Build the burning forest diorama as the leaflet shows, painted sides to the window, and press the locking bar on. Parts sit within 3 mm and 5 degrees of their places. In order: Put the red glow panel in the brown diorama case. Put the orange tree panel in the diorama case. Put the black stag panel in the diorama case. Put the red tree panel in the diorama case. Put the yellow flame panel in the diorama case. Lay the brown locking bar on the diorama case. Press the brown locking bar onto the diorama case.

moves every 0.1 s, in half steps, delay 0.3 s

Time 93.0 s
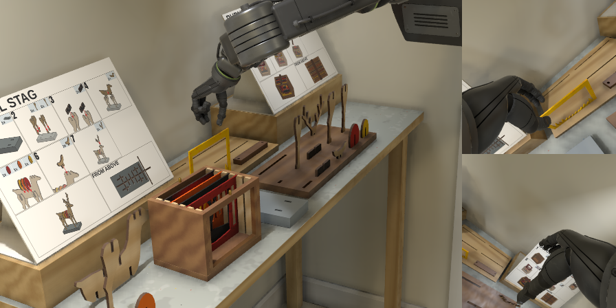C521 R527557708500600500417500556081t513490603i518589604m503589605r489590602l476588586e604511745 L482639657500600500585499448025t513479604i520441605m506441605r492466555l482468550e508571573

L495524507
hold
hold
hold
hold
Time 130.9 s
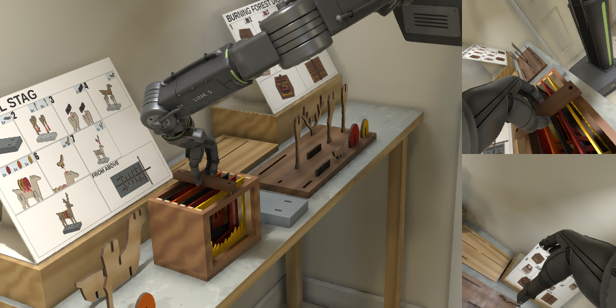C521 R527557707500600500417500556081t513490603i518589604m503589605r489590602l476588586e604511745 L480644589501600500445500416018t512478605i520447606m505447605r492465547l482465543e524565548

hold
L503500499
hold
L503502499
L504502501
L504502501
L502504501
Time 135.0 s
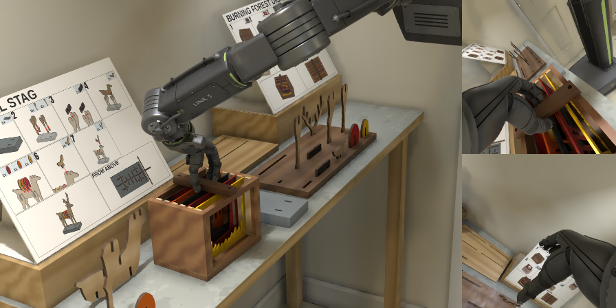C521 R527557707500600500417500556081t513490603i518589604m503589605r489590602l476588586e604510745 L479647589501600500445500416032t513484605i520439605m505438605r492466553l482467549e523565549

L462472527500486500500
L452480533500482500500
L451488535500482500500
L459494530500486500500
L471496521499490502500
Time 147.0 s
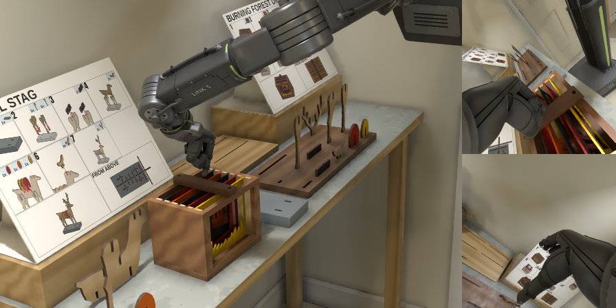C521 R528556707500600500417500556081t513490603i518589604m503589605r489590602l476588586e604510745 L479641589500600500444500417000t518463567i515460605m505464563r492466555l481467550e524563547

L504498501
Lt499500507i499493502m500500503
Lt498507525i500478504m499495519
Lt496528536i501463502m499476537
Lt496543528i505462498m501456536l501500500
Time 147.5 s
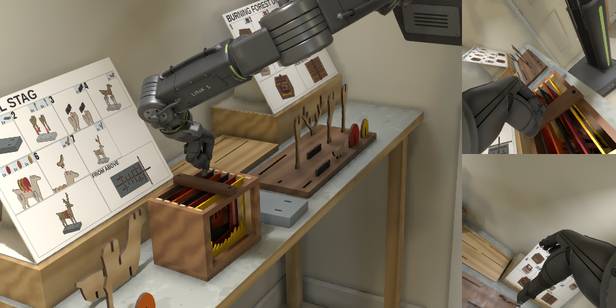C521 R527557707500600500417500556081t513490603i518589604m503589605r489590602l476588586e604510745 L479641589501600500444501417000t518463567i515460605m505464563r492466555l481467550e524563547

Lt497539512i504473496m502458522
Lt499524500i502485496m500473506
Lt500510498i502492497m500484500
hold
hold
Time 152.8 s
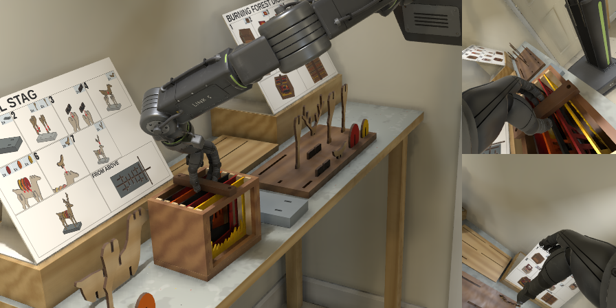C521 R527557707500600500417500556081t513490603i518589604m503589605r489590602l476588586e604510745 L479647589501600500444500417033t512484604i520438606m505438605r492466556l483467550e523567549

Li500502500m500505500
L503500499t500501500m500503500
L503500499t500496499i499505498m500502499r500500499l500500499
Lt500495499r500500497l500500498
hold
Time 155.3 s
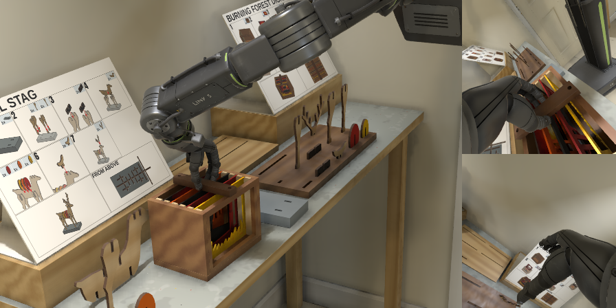C521 R527557707500600500417500556081t513490603i518589604m503589605r489590602l476588586e604510745 L480646589501600500444500417022t512479605i520444606m505444605r492465551l482466547e524566548

Lt500504500i500494500m500495500r500500502l500500501
Lr500501502l500501502
Li500497500m500498500r500501503
Lr500500502l500501502
L504498501r500500502
hold
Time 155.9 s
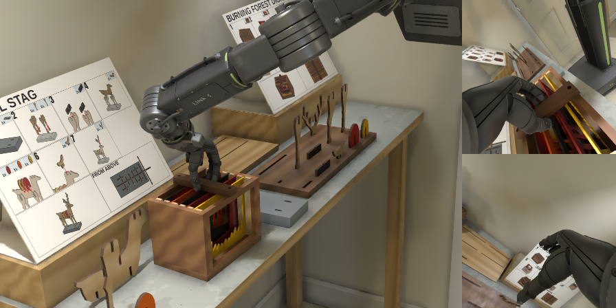C521 R527557707500600500417500556081t513490603i518589604m503589605r489590602l476588586e604510745 L479646589501600500444500417033t512483605i520438606m505438605r492466552l482466547e523566548

hold
Ll501500501
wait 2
L503488499
L504474500
L504458501500496500500
L506444502500492500500t501502500i499498500m500498500
L507434509500486500500t501507500i499493500m500493500
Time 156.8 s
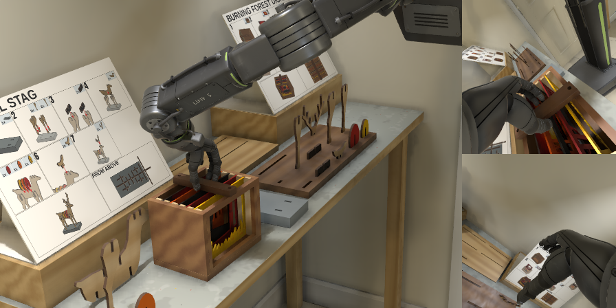C521 R527557707500600500417500556081t513490603i518589604m503589605r489590602l476588586e604510745 L480646589501600500444500417034t512484605i520437606m505438606r492466555l482467550e524566548

L513428517500480500500t500502500i500499500m500498500
L522428538500472500500t500505500i500495500m500495500
L532434557500466500500t500502500i500499500m500498500
L543444573500462500500t500507500i500492500m500493500
L553452583502458501500t500502500i500498500m500498500
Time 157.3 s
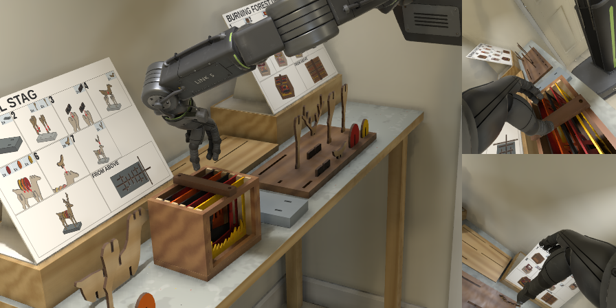C521 R527557707500600500417500556081t513490603i518589604m503589605r489590602l476588586e604510745 L480633591500600500451500413042t513488605i520434606m505434606r492466555l482467550e526559544

L553458583502458501500t500506500i500494500m500494500
L550464578502456501500t500510500i500491500m500490500e518478485
L545470574502458501500t500515499i500485499m500485499
L542476571502458501500t500514498i500489499m500486499
L539480563502462501500i500492498
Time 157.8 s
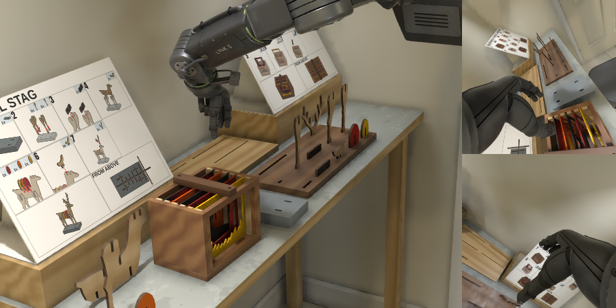C521 R527557708500600500417500556081t513490603i518589604m503589605r489590602l476588586e604510745 L489623605500600499476499403055t513494605i520426606m505427606r492466555l482467550e531549540

L539484557503464499500m500496500
L535486549504468500500
L532488541504472500500
L526492533502478501500
L521494525500482500500
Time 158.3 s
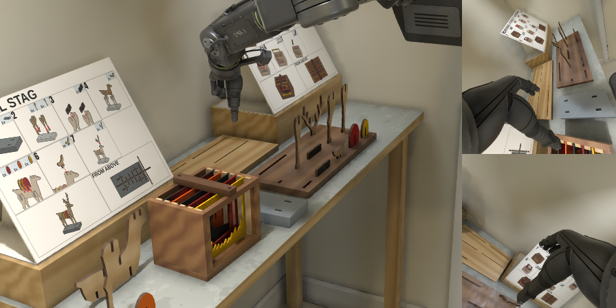C521 R527557707500600500417500556081t513490603i518589604m503589605r489590602l476588586e604511745 L496619618500600499504499400080t513510603i520411604m505410605r492466555l482467550e533547539

L513496516
hold
hold
hold
hold
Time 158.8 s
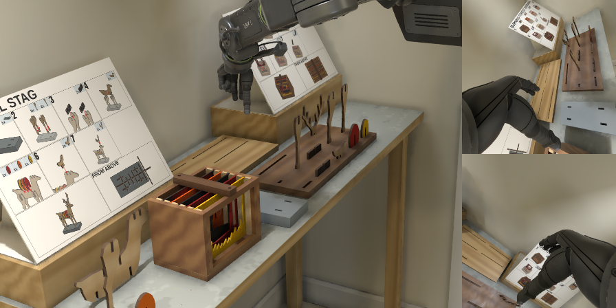C521 R527557707500600500417500556081t513490603i518589604m503589605r489590602l476588586e604511745 L500618624500600499518500402080t512510603i520411604m505410605r492466555l482467550e533547539

hold
hold
hold
hold
hold
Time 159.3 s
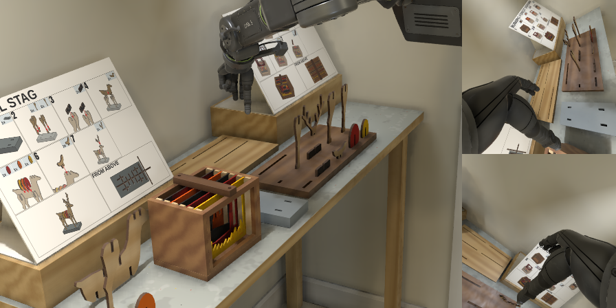C521 R527557707500600500417500556081t513490603i518589604m503589605r489590602l476588586e604511745 L500618624500600500518500402080t512510603i520411604m505410605r492466555l482467550e533547539

hold
hold
hold
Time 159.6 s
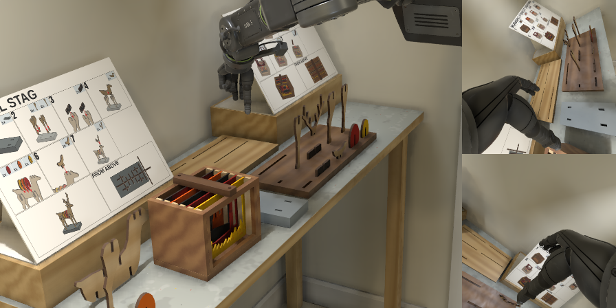C521 R527557707500600500417500556081t513490603i518589604m503589605r489590602l476588586e604511745 L500618624500600500518500402080t512510603i520411604m505410605r492466555l482467550e533547539

hold
hold
hold
hold
hold
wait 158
done
